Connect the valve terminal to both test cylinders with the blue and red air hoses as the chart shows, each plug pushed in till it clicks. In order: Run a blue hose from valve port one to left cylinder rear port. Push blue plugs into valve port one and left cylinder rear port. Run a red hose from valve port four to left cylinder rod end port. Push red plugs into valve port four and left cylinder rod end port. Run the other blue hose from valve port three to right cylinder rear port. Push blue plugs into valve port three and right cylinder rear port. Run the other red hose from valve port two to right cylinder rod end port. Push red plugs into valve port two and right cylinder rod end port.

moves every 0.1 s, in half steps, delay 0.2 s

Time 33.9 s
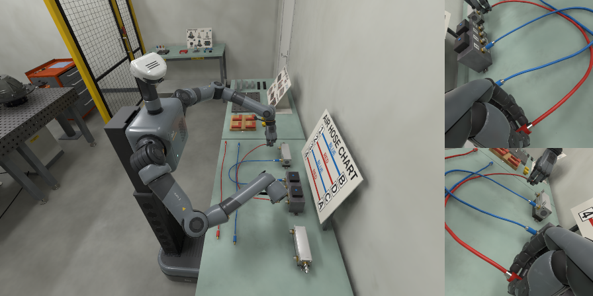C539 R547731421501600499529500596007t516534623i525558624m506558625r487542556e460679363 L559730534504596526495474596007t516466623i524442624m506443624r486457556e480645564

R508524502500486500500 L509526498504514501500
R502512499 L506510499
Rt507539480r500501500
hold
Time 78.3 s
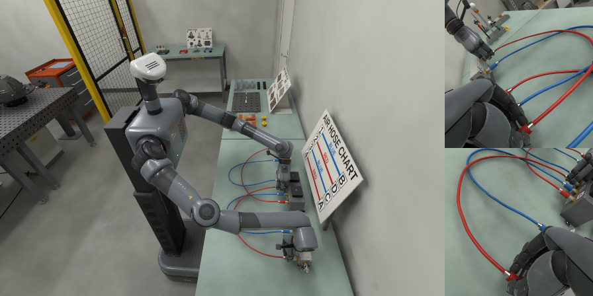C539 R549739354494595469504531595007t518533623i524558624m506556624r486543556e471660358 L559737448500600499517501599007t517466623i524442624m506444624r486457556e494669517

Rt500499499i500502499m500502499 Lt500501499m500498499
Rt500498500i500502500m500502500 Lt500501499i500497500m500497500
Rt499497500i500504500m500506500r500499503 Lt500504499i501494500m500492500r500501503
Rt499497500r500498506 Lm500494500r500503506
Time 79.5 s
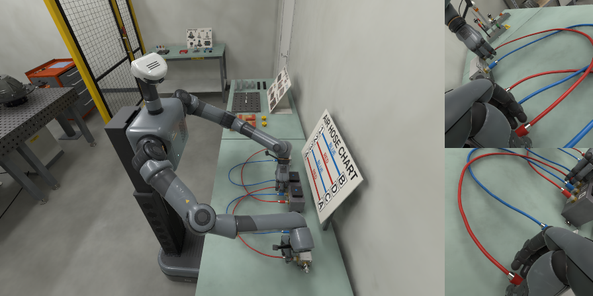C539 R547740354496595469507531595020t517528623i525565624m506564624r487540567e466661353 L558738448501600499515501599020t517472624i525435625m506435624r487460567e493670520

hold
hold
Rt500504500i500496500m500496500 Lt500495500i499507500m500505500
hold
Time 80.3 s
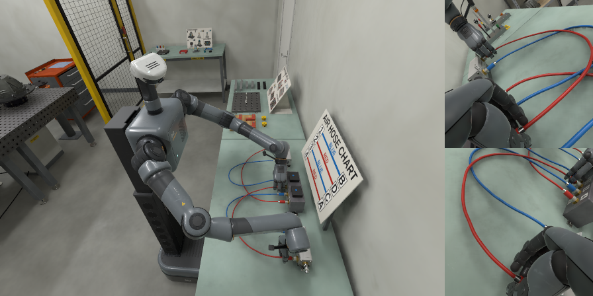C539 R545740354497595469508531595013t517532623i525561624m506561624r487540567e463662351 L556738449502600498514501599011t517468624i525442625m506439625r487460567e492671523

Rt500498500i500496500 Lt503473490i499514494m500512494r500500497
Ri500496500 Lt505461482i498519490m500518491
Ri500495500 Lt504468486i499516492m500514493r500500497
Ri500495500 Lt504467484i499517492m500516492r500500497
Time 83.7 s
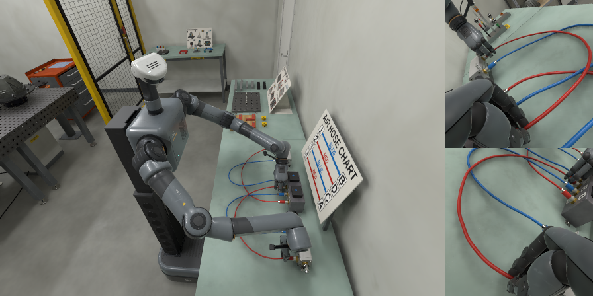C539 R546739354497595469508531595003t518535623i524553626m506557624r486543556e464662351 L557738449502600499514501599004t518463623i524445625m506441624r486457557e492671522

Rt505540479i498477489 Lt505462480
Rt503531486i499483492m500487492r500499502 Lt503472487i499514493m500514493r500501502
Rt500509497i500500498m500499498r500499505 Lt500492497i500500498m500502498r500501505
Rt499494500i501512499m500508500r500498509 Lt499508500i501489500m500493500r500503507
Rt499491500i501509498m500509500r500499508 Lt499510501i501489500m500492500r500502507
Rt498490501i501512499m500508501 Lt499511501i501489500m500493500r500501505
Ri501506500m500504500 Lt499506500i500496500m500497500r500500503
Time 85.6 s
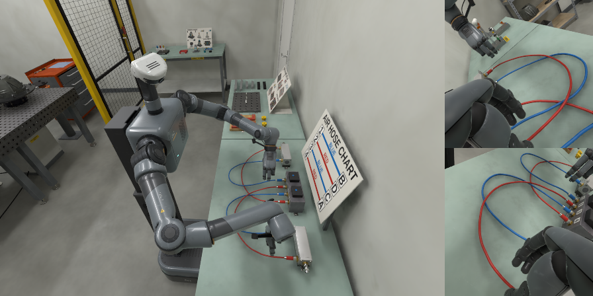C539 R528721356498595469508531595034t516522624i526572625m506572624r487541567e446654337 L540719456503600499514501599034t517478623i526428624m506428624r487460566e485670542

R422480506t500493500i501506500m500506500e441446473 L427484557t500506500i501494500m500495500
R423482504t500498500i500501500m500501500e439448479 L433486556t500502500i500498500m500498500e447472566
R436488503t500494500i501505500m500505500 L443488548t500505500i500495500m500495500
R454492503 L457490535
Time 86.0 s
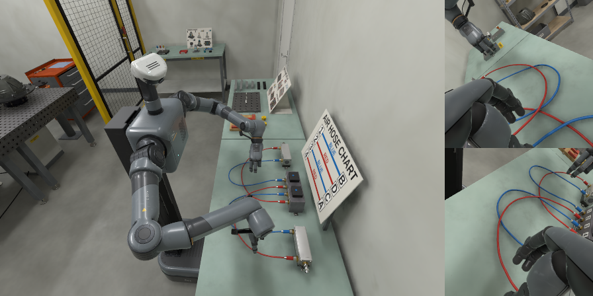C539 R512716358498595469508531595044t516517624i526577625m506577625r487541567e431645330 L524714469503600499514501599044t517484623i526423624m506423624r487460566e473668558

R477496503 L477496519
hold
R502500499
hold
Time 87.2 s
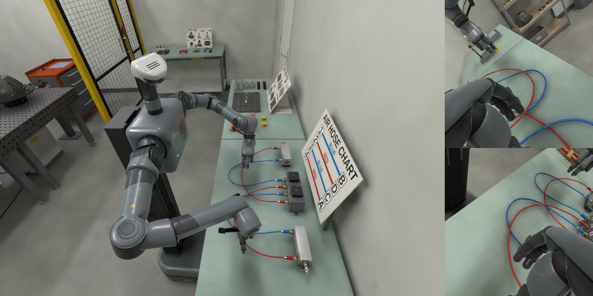C539 R503714358498595469508531595052t516512624i527581625m506581625r487541567e423636328 L516713475502600499514501599052t517487623i527419624m506419624r487460566e465663567

hold
hold
hold
hold
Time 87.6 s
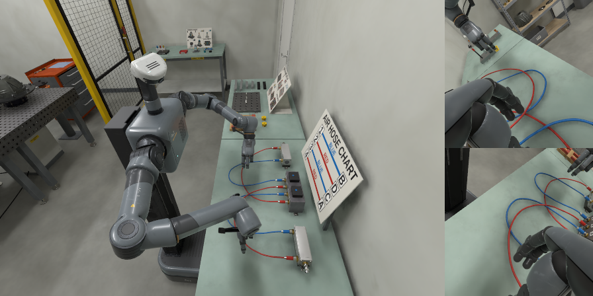C539 R503714358498595469508531595052t516512624i527581625m506581625r487541567e423636328 L516713475502600499514501599052t517487623i527419624m506419624r487460566e465663567

hold
hold
hold
hold
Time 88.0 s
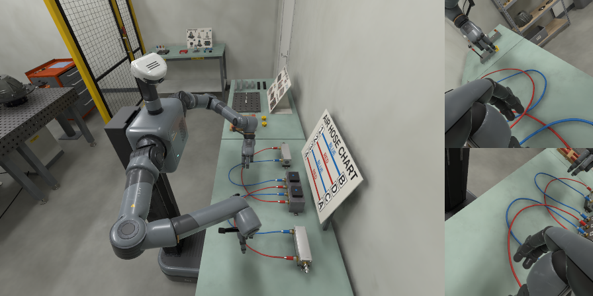C539 R503714358498595469508531595052t516512624i527581625m506581625r487541567e423636328 L516713475502600499514501599052t517487623i527419624m506419624r487460566e465663567

done
